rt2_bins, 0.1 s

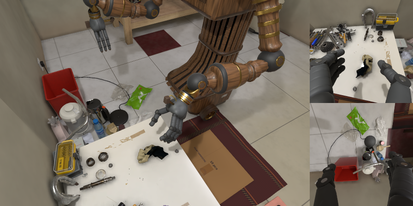R 579 -237 598, 0 0 -100, 0 100 0, 126, tips 0 -75 145, 23 74 147, 0 74 147, -23 74 147. L 553 424 565, 79 20 -58, 8 -97 -21, 82, tips 0 51 145, 23 -49 147, 0 -49 147, -23 -49 146. Camera 745 758 1188, -30 -57 -77, -89 46 0

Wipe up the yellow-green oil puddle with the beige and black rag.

1 128 128 128 128 128 128 0 128 128 128 128 128 128 128 128 128 128 128 128 128 128 128 128 128 128 88 128 128 128 128 128 128 128 128 128 128 128 128
